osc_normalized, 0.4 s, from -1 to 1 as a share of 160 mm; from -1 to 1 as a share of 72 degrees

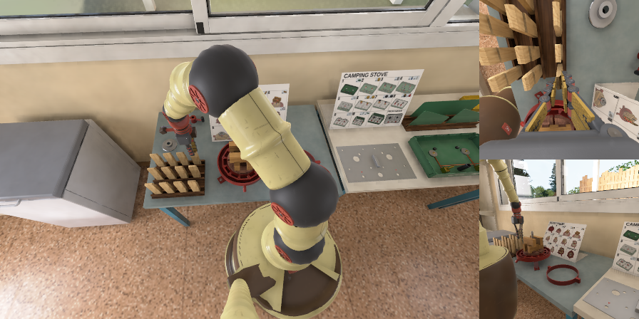R 555 198 915, 0 0 -100, 95 -31 0, 10. Base. Camera 38 170 1706, 44 -18 -88, -38 -93 0

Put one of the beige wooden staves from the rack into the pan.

[0.005, -0.005, 0.167, -0.001, 0.001, 0.014, 0.99, 0.000, 0.000, 0.000]
